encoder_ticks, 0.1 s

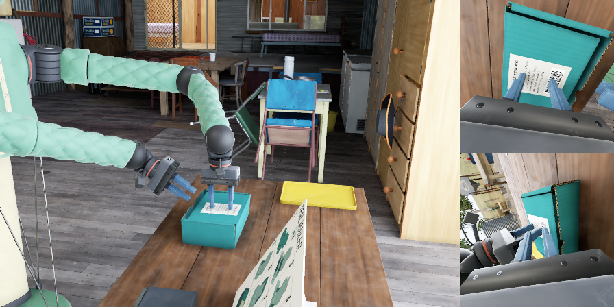R joints 87 6 -111 96 -161 57 6, 797 294 130, 75 41 -52, -46 -26 -85, 21. L joints 81 50 -94 88 83 -78 -22, 864 364 91, 3 1 -100, -88 -48 -3, 48. Torso joints 720. Base. Camera 1682 -549 646, -62 72 -30, 76 65 1
3041,2112,781,3144,212,2700,2118,21,2971,2616,977,3047,2987,1162,1793,48,720,0,0,2048

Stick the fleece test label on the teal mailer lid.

3070,2153,781,3185,254,2692,2097,21,2971,2615,969,3044,2990,1169,1793,48,719,0,0,2048
